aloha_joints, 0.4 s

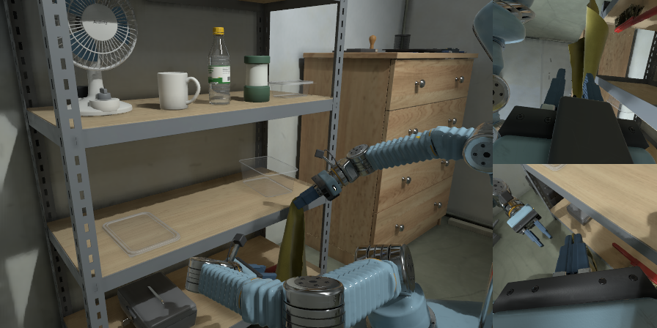R joints -80 49 -32 88 -102 -48 -90, 291 394 524, -16 81 -56, 99 17 -4, 2. L joints -22 -65 -83 114 -11 77 72, 147 482 373, 67 -63 -41, 71 70 7, 32. Torso joints 25. Camera -692 465 942, 95 8 -29, 8 -100 0
[-0.392, -1.129, -1.445, 1.986, -0.188, 1.348, 1.258, 0.34, -1.402, 0.855, -0.562, 1.530, -1.775, -0.836, -1.572, 0.02, 0.025]

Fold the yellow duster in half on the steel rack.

[-0.275, -1.114, -1.469, 2.260, -0.171, 1.030, 1.335, 0.34, -1.402, 0.855, -0.562, 1.530, -1.775, -0.836, -1.571, 0.00, 0.025]
